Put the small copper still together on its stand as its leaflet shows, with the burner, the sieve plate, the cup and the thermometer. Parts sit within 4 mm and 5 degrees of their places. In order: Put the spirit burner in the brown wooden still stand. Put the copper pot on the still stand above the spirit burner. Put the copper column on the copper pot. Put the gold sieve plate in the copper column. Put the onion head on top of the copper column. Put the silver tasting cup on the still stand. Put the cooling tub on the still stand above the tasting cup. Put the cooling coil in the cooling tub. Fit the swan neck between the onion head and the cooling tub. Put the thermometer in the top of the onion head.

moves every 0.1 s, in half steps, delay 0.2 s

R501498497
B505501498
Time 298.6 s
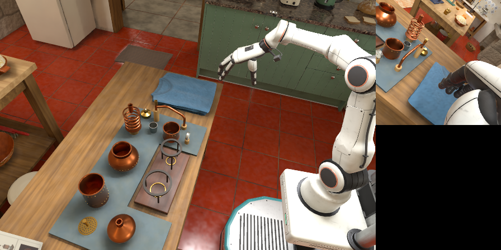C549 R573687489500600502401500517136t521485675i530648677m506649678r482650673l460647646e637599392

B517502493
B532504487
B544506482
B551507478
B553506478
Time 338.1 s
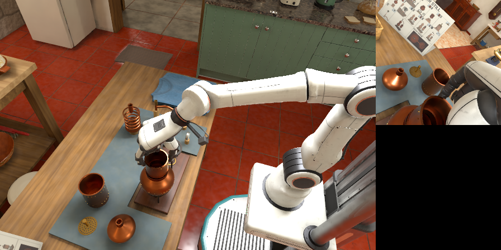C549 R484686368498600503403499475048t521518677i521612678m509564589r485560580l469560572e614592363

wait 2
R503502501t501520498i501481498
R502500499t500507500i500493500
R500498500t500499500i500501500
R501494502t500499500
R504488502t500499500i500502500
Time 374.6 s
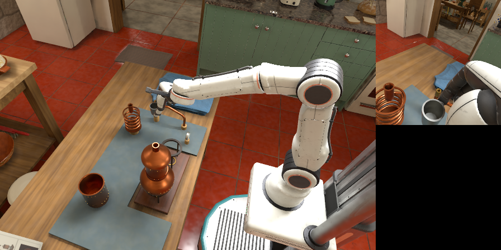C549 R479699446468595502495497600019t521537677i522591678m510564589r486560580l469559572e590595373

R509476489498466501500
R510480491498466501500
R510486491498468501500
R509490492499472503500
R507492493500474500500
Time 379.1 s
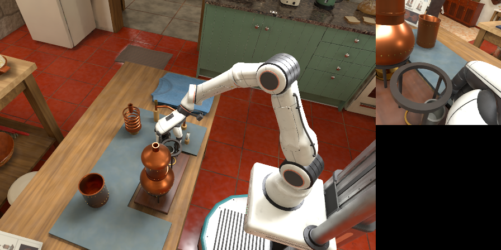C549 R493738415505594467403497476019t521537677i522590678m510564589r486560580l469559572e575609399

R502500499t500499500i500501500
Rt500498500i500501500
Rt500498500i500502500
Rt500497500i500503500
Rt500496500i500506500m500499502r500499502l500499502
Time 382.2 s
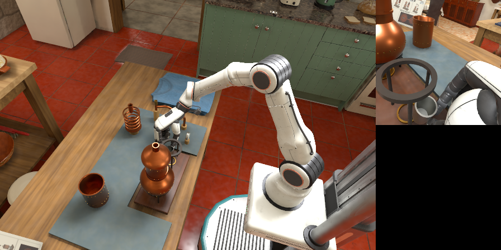C549 R492739420506591460403496476000t521550676i523580678m509562605r486557593l470555584e572614405

R503498498t500502500i500499500r501500500l500500501
R504500492t500503499i500498499m500500497r500501497l501501498
R505500487t500500501i500501500m500500501r500500501l501500500
R505500487497500499500t500499501r500500501
R505500487494500499500
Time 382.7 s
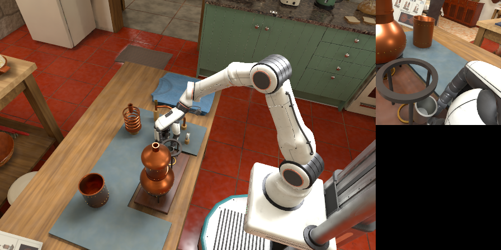C549 R492739419506591460403496476000t522553676i523579678m508562604r486557593l470556584e572614405

R505500487492500498500l500500501
R504500488489500498500
R505500489489500498500
R505502489489498498500
R505500489489498498500
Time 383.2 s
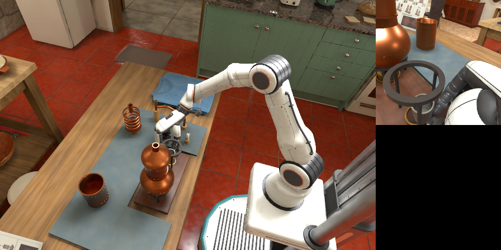C549 R493740415508589455403496476000t521552677i523581678m509562606r486557594l470555585e571614406

R505500489489500498500
R503500491492500498500
R502500492494500499500
R501498494496500498500
R502498496
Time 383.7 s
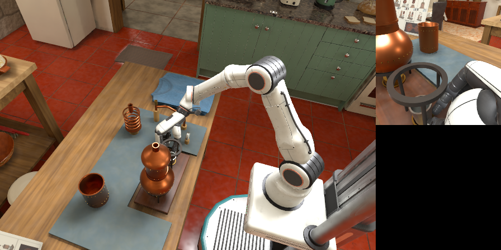C549 R494740412510584447403496476000t521552677i523581678m509562606r486557594l470556585e570617408

Ri499501501
hold
Ri499501501
Ri500501500
hold
R502500499501500502500
R501498502504500502500
R499496510507500503500i499502500
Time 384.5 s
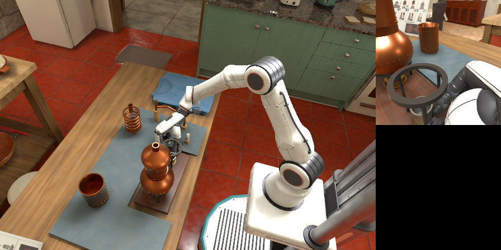C549 R494740412511583445403496476000t521552677i523580678m509562606r486557594l470556585e569618408

R495492521511500502500i500501500
R493490529514500503500
R494488531517500503500
R496490529517500503500i500499500
R498492518512500504500i499500500
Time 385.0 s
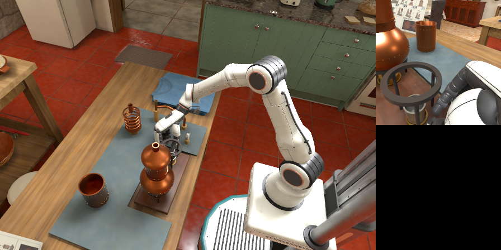C549 R493739416509587451403496476000t521552677i523581678m509562606r486557594l470556585e570616408

R499496510507500503500i499500500
Ri500501500
R500498500503500501500i500501500
R502498499i500499500
Ri500499500
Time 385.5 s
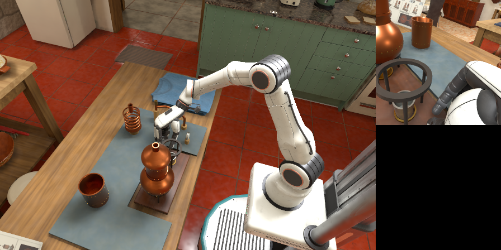C549 R492738422507591459403496475000t521552677i523581678m509562606r486557594l470556585e572615406

R502496499i500499500
R502484499i500501500
R501468497i500501500
R502446496
R499426496t500498500i500502500
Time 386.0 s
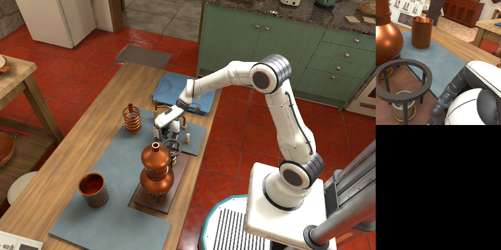C549 R491737422507591460403496475000t521552677i523581678m509562606r486557594l470556585e572614405

R493410493
R484404487503498501500t500497500i499503500
R471404471506498501500t500495500i499506500
R458412456506496501500t500497499i499503500
R446434445508496502500t500493499i499508500
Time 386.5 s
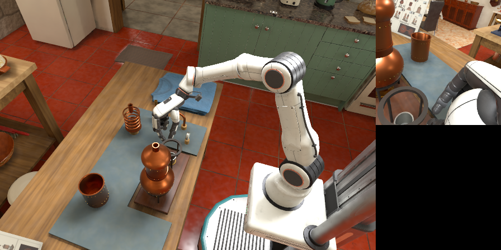C549 R490717420506592462403496475002t521550677i523582678m509562606r486557594l470556585e579606397

R435456440511496502500t500498500i499503500
R435474435512494504500t500493500i499508500
R436484434511496505500t500497500i499504500
R436490437511496505500t500492500i499509500
R434494441511496505500t500498500i500503500
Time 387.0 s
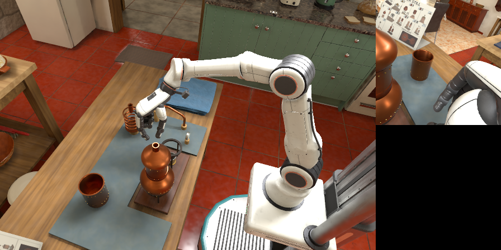C549 R474701406506595471404497471011t521543677i522589678m509563606r486557594l470556585e579602387

R434498438512496507500t500493500i500508500
R436498434512496507500t500497500i500503500
R438498436512496507500t500492500i499508500
R436500437512496507500t500497500i499503500
R436500437511496505500t501493500i500508500
